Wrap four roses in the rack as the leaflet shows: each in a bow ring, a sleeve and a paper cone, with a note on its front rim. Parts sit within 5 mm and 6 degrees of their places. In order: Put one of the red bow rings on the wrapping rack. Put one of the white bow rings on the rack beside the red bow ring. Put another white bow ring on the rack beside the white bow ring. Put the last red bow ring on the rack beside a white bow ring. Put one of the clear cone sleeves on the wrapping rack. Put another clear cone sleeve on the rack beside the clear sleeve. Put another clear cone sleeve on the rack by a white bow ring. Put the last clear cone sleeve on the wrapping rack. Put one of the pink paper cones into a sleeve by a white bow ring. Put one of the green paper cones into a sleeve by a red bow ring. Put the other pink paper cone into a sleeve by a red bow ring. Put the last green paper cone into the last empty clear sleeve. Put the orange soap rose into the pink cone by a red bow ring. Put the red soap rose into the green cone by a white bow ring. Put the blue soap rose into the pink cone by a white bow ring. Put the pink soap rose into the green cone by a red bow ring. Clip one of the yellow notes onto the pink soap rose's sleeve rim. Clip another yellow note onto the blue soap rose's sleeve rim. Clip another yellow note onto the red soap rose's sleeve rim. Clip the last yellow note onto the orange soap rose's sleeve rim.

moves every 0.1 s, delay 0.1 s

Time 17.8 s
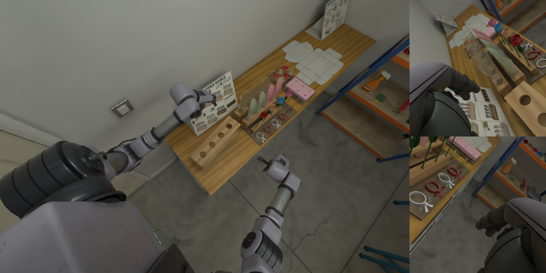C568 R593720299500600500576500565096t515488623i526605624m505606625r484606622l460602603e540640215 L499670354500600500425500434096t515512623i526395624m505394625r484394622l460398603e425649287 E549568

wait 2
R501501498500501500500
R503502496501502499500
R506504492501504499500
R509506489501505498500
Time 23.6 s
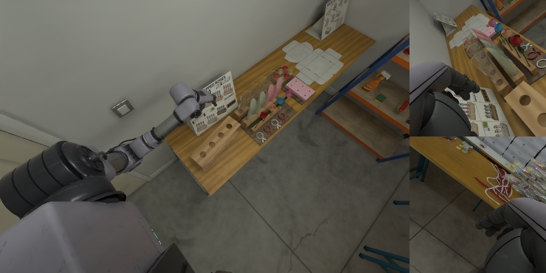C568 R620698117506600506572500431096t515488623i526605624m505606625r484606622l460602603e548595099 L499670354500600500425500434096t515512623i526395624m505394625r484394622l460398603e425649287 E549568

hold
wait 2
B501498503
B503494512
B506488523
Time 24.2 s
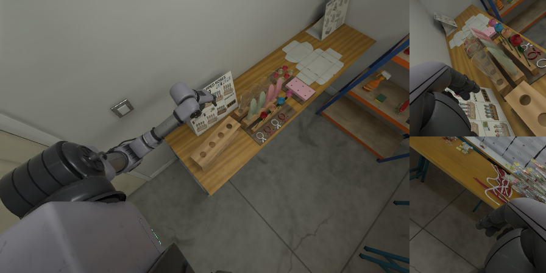C568 R620698118506600506573500431096t515488623i526605624m505606625r484606622l460602603e550594099 L499670354500600500425500434096t515512623i526395624m505394625r484394622l460398603e425649286 E549568

B509481534
B511475544
B514470553
B517467561
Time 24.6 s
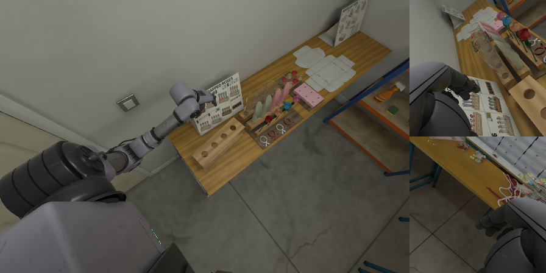C567 R622692119506600506573500432096t515488623i526605624m505606625r484606622l460602603e551588099 L499665355500600500425500433096t515512623i526395624m505394625r484394622l460398603e425643286 E549568

B519463568
B520461572
B522458578
B523458579
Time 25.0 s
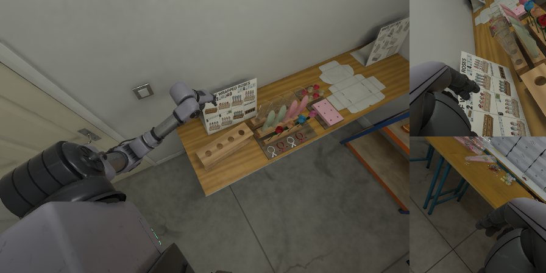C568 R626695120506600506574500433096t515488623i526605624m505606625r484606622l460602603e555591100 L500667354500600500426500432096t515512623i526395624m505394625r484394622l460398603e427645285 E549568

B523457580
B522457580
B522458578
B521460574
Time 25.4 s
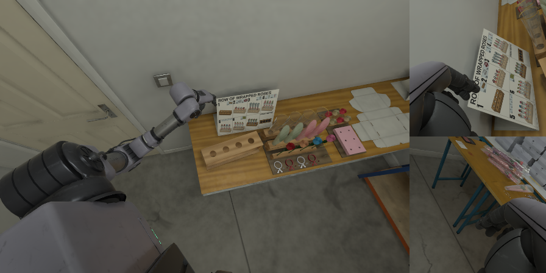C568 R628695119506600506574500433096t515488623i526605624m505606625r484606622l460602603e557591098 L501667352500600500426500432096t515512623i526395624m505394625r484394622l460398603e428645283 E549568

B519463569
B517467562
B515470555
B512475547
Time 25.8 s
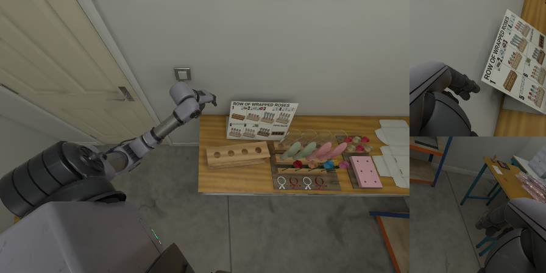C568 R623696121506600506574500432096t515488623i526605624m505606625r484606622l460602603e552592102 L498668356500600500426500433096t515512623i526395624m505394625r484394622l460398603e424646288 E549568

B509480537
B507485527
B504491516
hold
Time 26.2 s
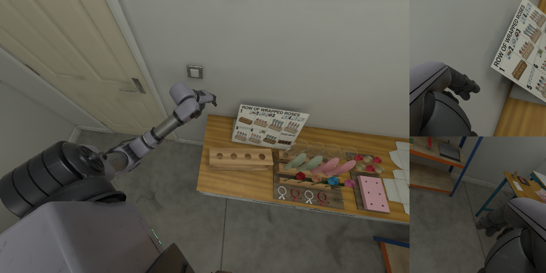C568 R622695119506600506572500431096t515488623i526605624m505606625r484606622l460602603e550591100 L501668356500600500425500434096t515512623i526395624m505394625r484394622l460398603e426646288 E549568

hold
hold
hold
hold
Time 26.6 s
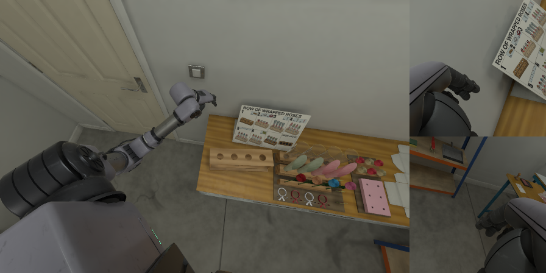C567 R617696119506600506572500430096t515488623i526605624m505606625r484606622l460602603e546592100 L499668357500600500424500435096t515512623i526395624m505394625r484394622l460398603e424646290 E549568

hold
B499499503
B497498510
B494496520
B490494529
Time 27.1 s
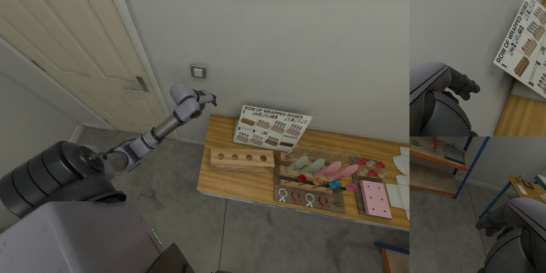C568 R626692120506600506573500432096t515488623i526605624m505606625r484606622l460602603e554588100 L502664356500600500426500433096t515512623i526395624m505394625r484394622l460398603e428642287 E549568

B487492538
B485490547
B483488555
B481487561
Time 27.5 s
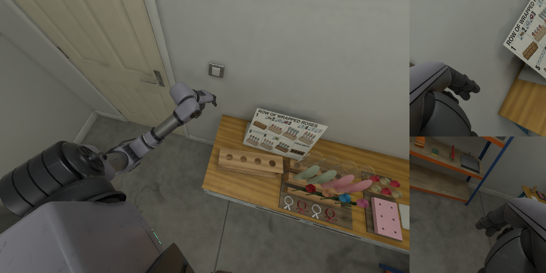C568 R622695119506600506573500432096t515488623i526605624m505606625r484606622l460602603e549591098 L498667354500600500426500433096t515512623i526395624m505394625r484394622l460398603e426645287 E549568

B479485568
B477484572
B476483576
B475483579
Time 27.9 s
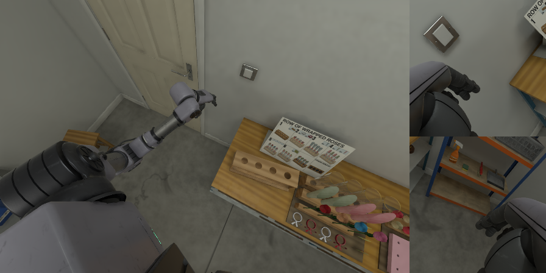C568 R623697118506600506574500433096t515488623i526605624m505606625r484606622l460602603e550593097 L496669352500600500427500432096t515512623i526395624m505394625r484394622l460398603e426647285 E549568

B475482581
B474481583
B475482581
B475482579
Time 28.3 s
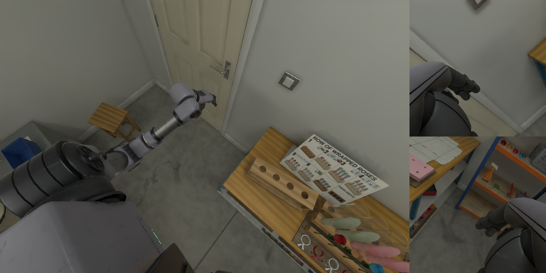C568 R619696120506600506574500432096t515488623i526605624m505606625r484606622l460602603e545592100 L494668355500600500426500433096t515512623i526395624m505394625r484394622l460398603e423646289 E549568

B476482579
B477484573
B478485569
B480486564
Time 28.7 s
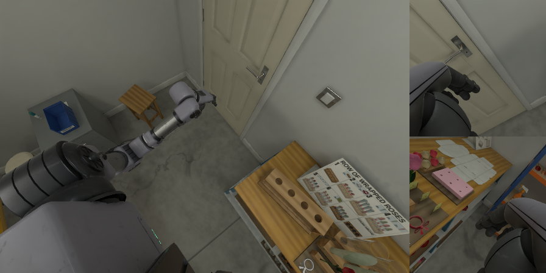C568 R625697123506600507576500435096t515488623i526605624m505606625r484606622l460602603e554593100 L492670353500600500428500430096t515512623i526395624m505394625r484394622l460398603e421648282 E549568

B482488557
B485490550
B487491542
B489493534
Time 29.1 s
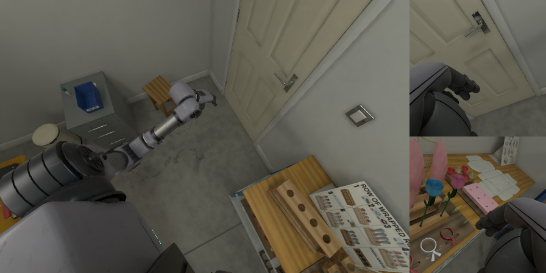C567 R619695121506600506573500432096t515488623i526605624m505606625r484606622l460602603e546591101 L496667357500600500425500434096t515512623i526395624m505394625r484394622l460398603e423645290 E549568

B492495524
B495497514
hold
hold
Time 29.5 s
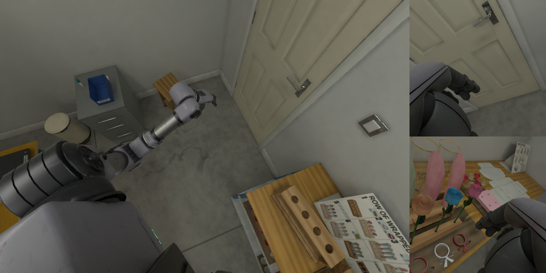C568 R621698119506600506572500430096t515488623i526605624m505606625r484606622l460602603e550594101 L502670357500600500424500435096t515512623i526395624m505394625r484394622l460398603e427648290 E549568

hold
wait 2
E498500
E485498
E462494
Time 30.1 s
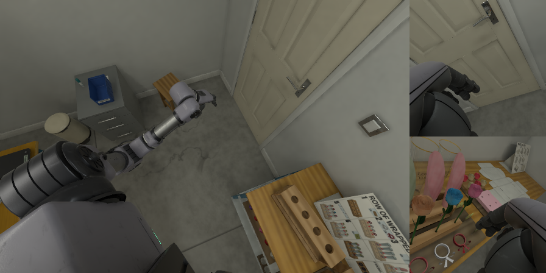C568 R621698119506600506572500430096t515488623i526605624m505606625r484606622l460602603e549594101 L503670357500600500424500435096t515512623i526395624m505394625r484394622l460398603e427648290 E549568

E432489
E402484
E376480
E355476
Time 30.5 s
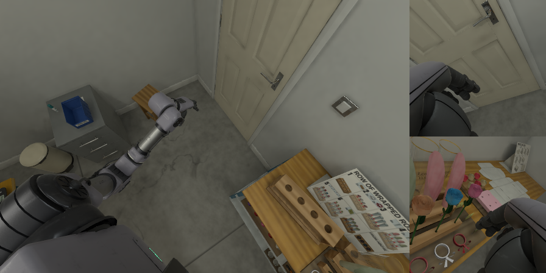C566 R640692139505600507583500444096t515488623i526605624m505606625r484606622l460602603e573588109 L480664352500600500437500422096t515512623i526395624m505394625r484394622l460398603e419643273 E535566

E340474
E333473
E336474
E347475
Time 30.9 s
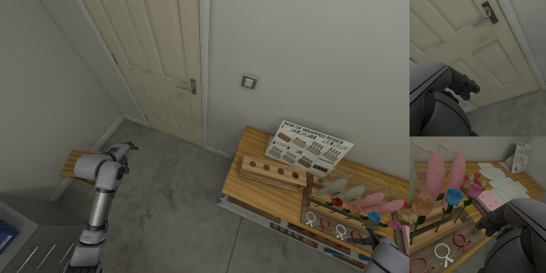C560 R669697238500600509600500503096t515488623i526605624m505606625r484606622l460602603e632593174 L415669318500600500494500400096t515512623i526395624m505394625r484394622l460398603e411647218 E498559

E364478
E386481
E415486
E448492
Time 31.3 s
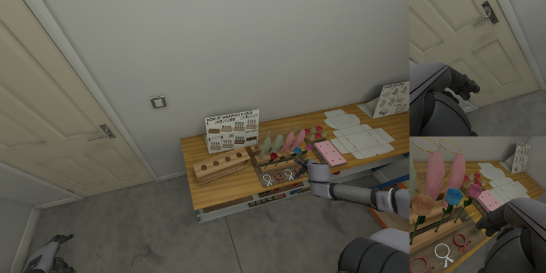C554 R627699338494600507577500564096t515488623i526605624m505606625r484606622l460602603e637595265 L377671246500600500557500417096t515512623i526395624m505394625r484394622l460398603e436649164 E462554

hold
hold
hold
hold
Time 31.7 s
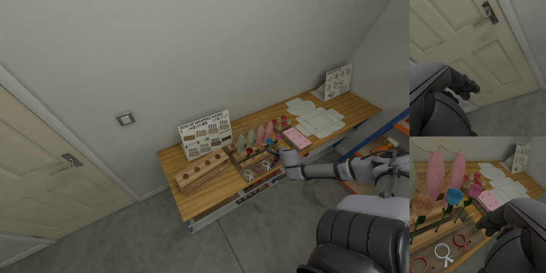C552 R605701365493600506560500580096t515488623i526605624m505606625r484606622l460602603e632597296 L384674218500600500574500433096t515512623i526395624m505394625r484394622l460398603e459652152 E452552

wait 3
R500502500e500502500 L500502500
R500507500e500507500 L500507500e500507500
R500514500e500514500 L500514500e500514500
R500520500e500521499 L500520500e500519500
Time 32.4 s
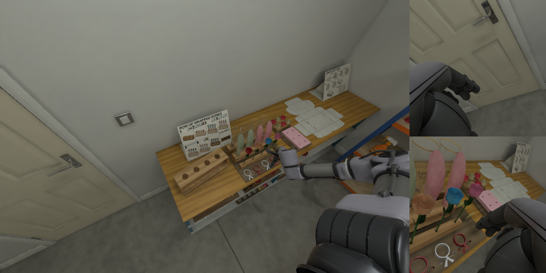C552 R604703366493600506560500580096t515488623i526605624m505606625r484606622l460602603e632600297 L384675217500600500574500433096t515512623i526395624m505394625r484394622l460398603e460654151 E452552

R500525500e501531493 L500524500e501522500
R500527500e500537489 L500526500e502522500
R500525500e500531493 L500525500e502522500
R500521500e500522499 L500521500e500521500
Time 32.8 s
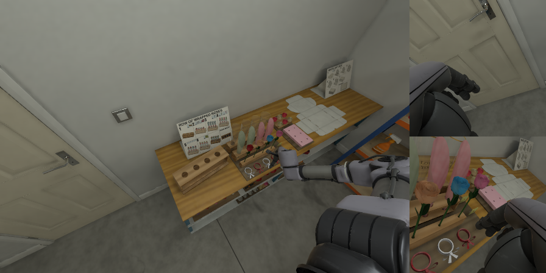C552 R600704365493600505560500580096t515488623i526605624m505606625r484606622l460602603e627604293 L379676217500600500574500433096t515512623i526395624m505394625r484394622l460398603e456654151 E452552

R500520501e500520500 L500520500e500521500
R500521500e500521500 L500521500e500521500
R500521500e500521500 L500522500e500521500
R500519500e500517502 L500519500e499520500
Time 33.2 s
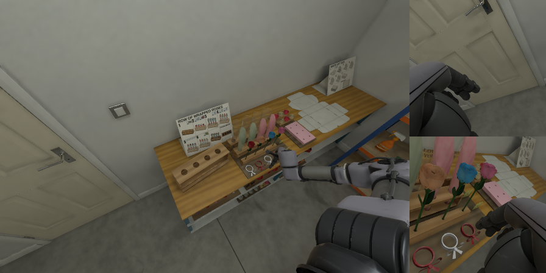C552 R600703363493600505559500581096t515488623i526605624m505606625r484606622l460602603e628602291 L381676212500600500575500434096t515512623i526395624m505394625r484394622l460398603e458652148 E452552

R500519500e500518502 L500519500e499520499
R500520500e500520501 L500520500e500521500
R500521500e500521499 L500521500e500520500
R500521500e500521500 L500520500e500521500
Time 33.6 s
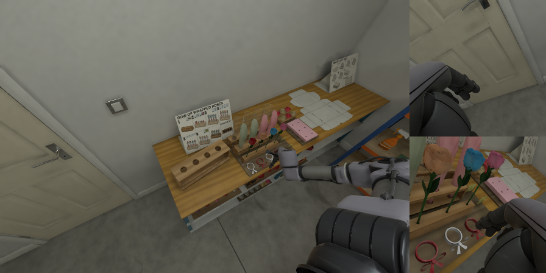C552 R601702369493600506559500580096t515488623i526605624m505606625r484606622l460602603e629600297 L381674219500600500575500434096t515512623i526395624m505394625r484394622l460398603e458651154 E452552

R500521500e500520501 L500520500e500521500
R500520500e500520501 L500520500e500521500
R500518500e500514504 L500518500e499520499
R500514500e499503513 L500514500e497519499
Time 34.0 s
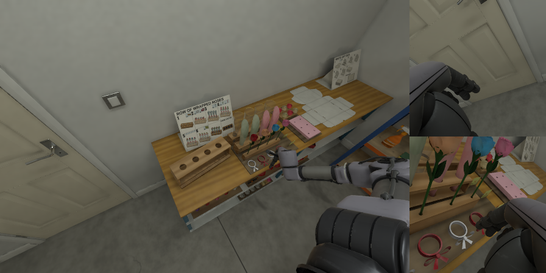C552 R605703367493600506560500580096t515488623i526605624m505606625r484606622l460602603e632602295 L383675219500600500574500433096t515512623i526395624m505394625r484394622l460398603e460652153 E452552

R500507500e499497511 L500507500e498511499
hold
hold
hold
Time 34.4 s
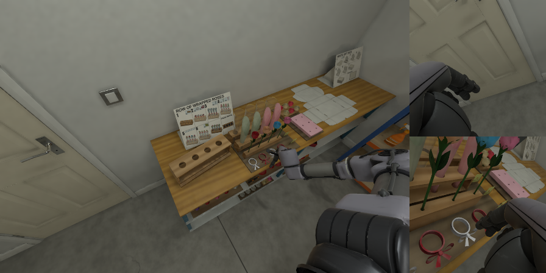C551 R604698367493600506560500580096t515488623i526605624m505606625r484606622l460602603e631594298 L383670218500600500575500433096t515512623i526395624m505394625r484394622l460398603e460649152 E452552

hold
hold
hold
Rr501490501l501498501
Rr504458494l505476507
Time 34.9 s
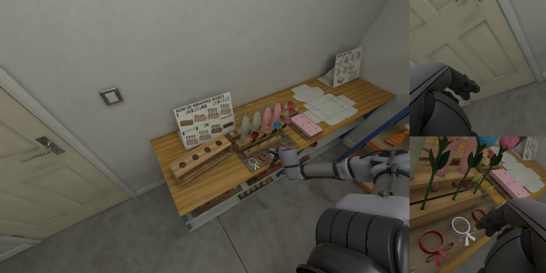C551 R604698367493600506560500580096t515488623i526605624m505606625r484606622l460602603e631594298 L383671218500600500575500433096t515512623i526395624m505394625r484394622l460398603e460649152 E452552

Rr505437467l511447495
Rr503451447l512441467
Rr501481459l507465454
Rr500498479l501492468
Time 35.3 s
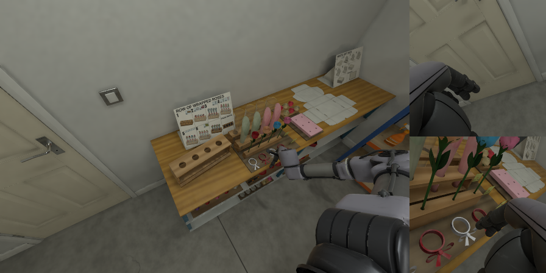C551 R604698367493600506560500580096t515488623i526605624m505606625r489539579l473539584e631594298 L383671218500600500575500433096t515512623i526395624m505394625r484394622l460398603e460649152 E452552

Rr500501492l499502486
Rr500500496l500501494
R500502502t500504501i500497501m500496500
R500505505t500507501i499493501m500493500
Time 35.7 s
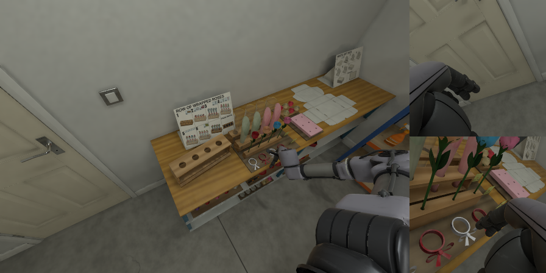C551 R604699367493600506560500580096t515489623i526605625m505605625r489540566l473538560e631595298 L384671218500600500575500433096t515512623i526395624m505394625r484394622l460398603e460649152 E452552

R499509508t500509501i499490501m500490500
R498513512t500510500i499490500m500490500
R497516514t500510500i499491500m500490500
R497518516t500506501i500499500m500497500
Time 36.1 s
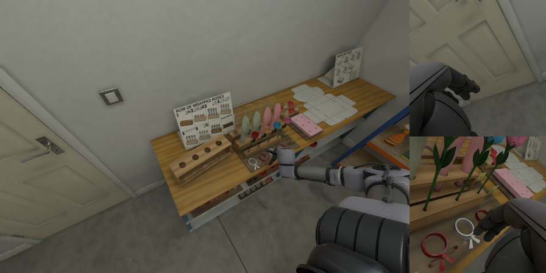C551 R603703371493600505560500580078t515500624i525593626m505594625r489540566l473538560e630605293 L384671218500600500575500433096t515512623i526395624m505394625r484394622l460398603e460649152 E452552

R497519517t500519500i499491500m500490499r500500498l500500498
R497519518t500502500i500498500m500498500r500500499l500499500
R497519517i500501499m500499500r500500501l500500501
R497519517501501500500i500502499r500500501l500500501
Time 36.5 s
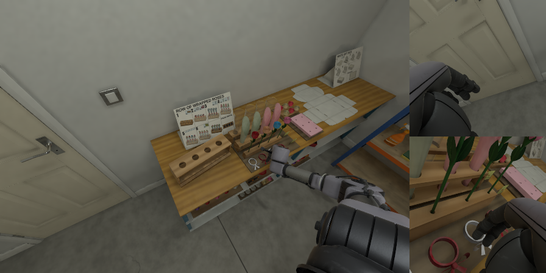C551 R602712379493600505559500580064t515509625i524588626m505588625r489540565l473537559e617625289 L383671218500600500575500433096t515512623i526395624m505394625r484394622l460398603e460649152 E452552

R497518516
R498517516i500499500
R499514513
R499510509
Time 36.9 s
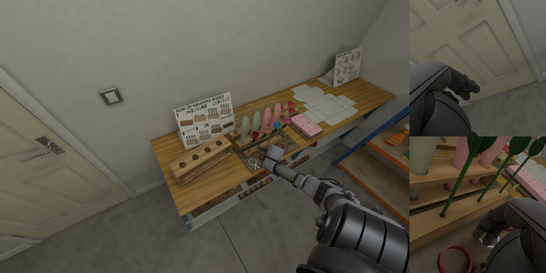C551 R601719385492600505560500580067t515506625i524588625m505588625r489540566l473537560e608632291 L383671218500600500575500433096t515512623i526395624m505394625r484394622l460398603e460649152 E452552

R499505505
R499502502
R500500501
hold
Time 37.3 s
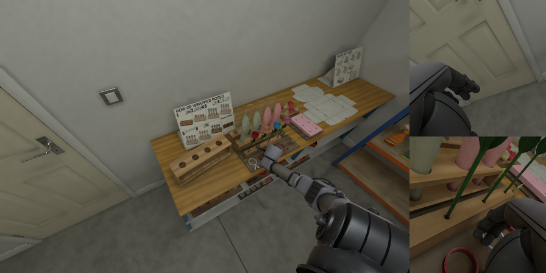C551 R600721387493600506560500580067t515506625i524588625m505588625r489540566l473537560e603634293 L383671218500600500575500433096t515512623i526395624m505394625r484394622l460398603e460649152 E452552

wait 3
R499502501500500499500
R498505502500500498500
R498506502500500497500
R498505502500500497500
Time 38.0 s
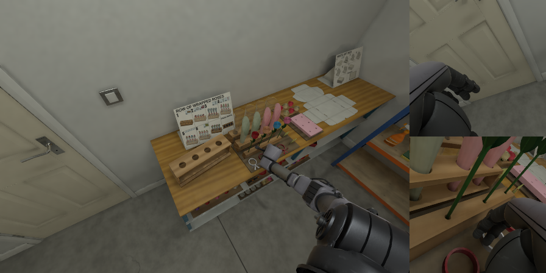C551 R600722388495600506560499580067t515506625i524588625m505588625r489540566l473537560e599636294 L383671218500600500575500433096t515512623i526395624m505394625r484394622l460398603e460649152 E452552

R498506501
R499506501500500499500
R500505500
R499505500500500499500
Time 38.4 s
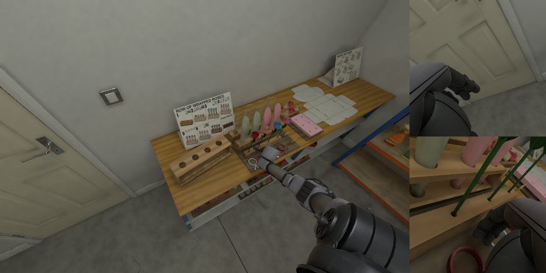C551 R600724388497600506560497580067t515506625i524588625m505588625r489540566l473537560e596637294 L383671218500600500575500433096t515512623i526395624m505394625r484394622l460398603e460649152 E452552

R500506500
R499506500
R500504500
hold
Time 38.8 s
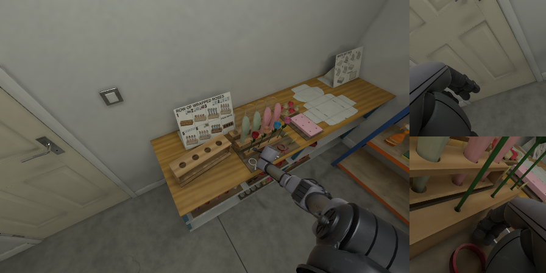C551 R599726388498600505560497580067t515506625i524588625m505588625r489540566l473537560e593638295 L383671218500600500575500433096t515512623i526395624m505394625r484394622l460398603e460649152 E452552

hold
hold
R501500501t500502500i500496500m500497500
R501501502t500506500i499492500m500493500
Rt500509500i499490500m500491500
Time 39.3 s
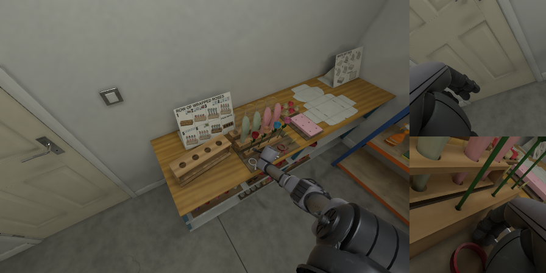C551 R600727389498600505560497580064t515507625i524585625m505586625r489540566l473537560e592639295 L383671218500600500575500433096t515512623i526395624m505394625r484394622l460398603e460649152 E452552

Rt500511500i499489500m500490500
Rt500511500i499490500m500489500
Rt500498500i500501500m500495500
Rt500502500i500499500m500500499
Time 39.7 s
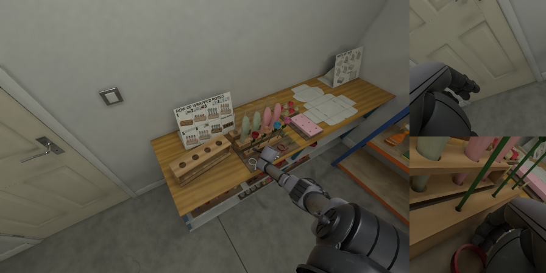C551 R600727389498600506560497580047t515514625i523576625m505575626r489540566l473537560e592639296 L383671218500600500575500433096t515512623i526395624m505394625r484394622l460398603e460649152 E452552

Rt501508499i500498500m500499499r500500497l500500498
Ri500497500
Rt500508499i500495500m500497500r500500497l500500497
Ri500494499m500496499r500500497
Rr500500497l500500498
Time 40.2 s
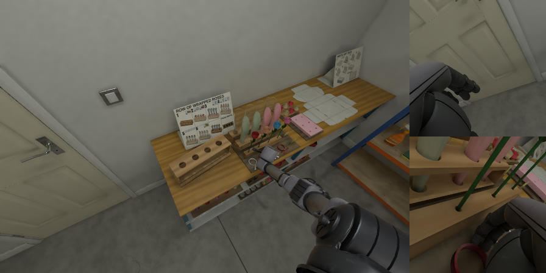C551 R600727389498600506560497580046t515515625i523576626m505576625r489540563l473537557e592639295 L383671218500600500575500433096t515512623i526395624m505394625r484394622l460398603e460649152 E452552

R500499500t501508499r500500497l500500498
R500495500
R501490499r500501498l500501498
R500484498
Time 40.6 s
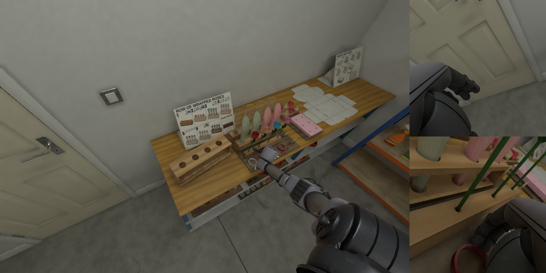C551 R600726389498600506560497580046t515515624i523576625m505576625r489540559l473537555e593638295 L383671218500600500575500433096t515512623i526395624m505394625r484394622l460398603e460649152 E452552

R496480495
R488479490m500497500r500501499l500501499
R481479485499499500500
R475478480
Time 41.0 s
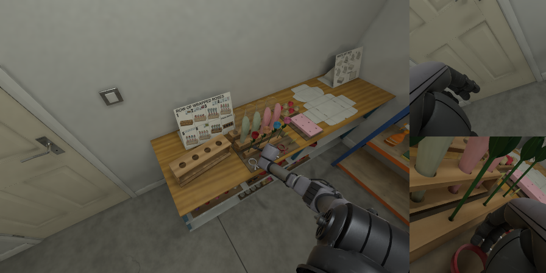C551 R598718386498600506560496580046t515515624i523576625m505576625r488541558l473539553e602635292 L384671218500600500575500433096t515512623i526395624m505394625r484394622l460398603e460649152 E452552

R470476478
R469477478500499500500
R468478478
R467479479499499501500
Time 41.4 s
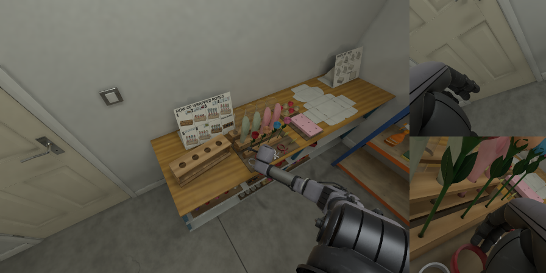C551 R584707376499600506559496581046t515515624i523576625m505576625r488542557l472539553e611632286 L383671218500600500575500433096t515512623i526395624m505394625r484394622l460398603e460649152 E452552

R464479480
R462482482499498500500
R457484485
R455488489
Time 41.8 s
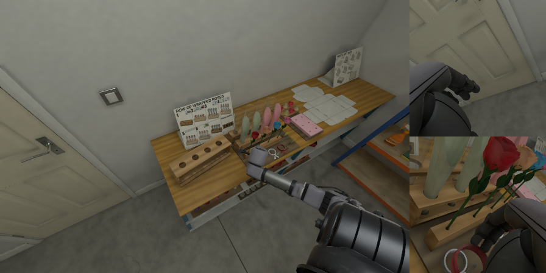C551 R571699369498600505558497582046t515515624i523576625m505576625r488542557l472539553e609635283 L384671218500600500575500433096t515512623i526395624m505394625r484394622l460398603e460649152 E452552

R453491492500499500500
R453494494500498500500
R453497496500498500500
R453497498500498500500
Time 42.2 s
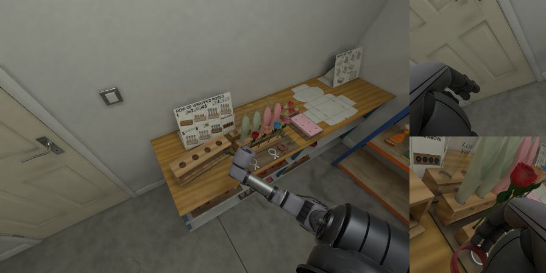C551 R549695364498600505556497583046t515515624i523576625m505576625r488542557l472539553e587648278 L383671218500600500575500433096t515512623i526395624m505394625r484394622l460398603e460649152 E452552

R451496497
R451496497500498500500
R452497497
R452497497500498500500
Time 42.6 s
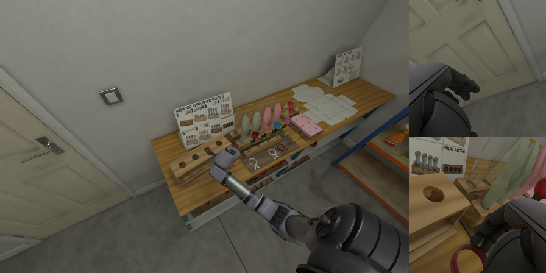C551 R531694363498600505554497584046t515515624i523576625m505576625r488542557l472539553e570652276 L383671218500600500575500433096t515512623i526395624m505394625r484394622l460398603e460649152 E452552

R451497497
R452497497500498501500
R452496497
R452497497
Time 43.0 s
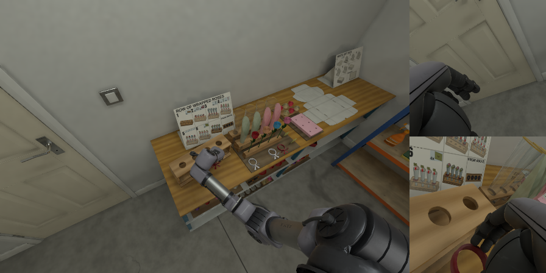C551 R510692362498600505552497585046t515515624i523576625m505576625r488542557l472539553e549652274 L383671218500600500575500433096t515512623i526395624m505394625r484394622l460398603e460649152 E452552

R452497497500498500500
R452496497
R454497496500498500500
R458501497
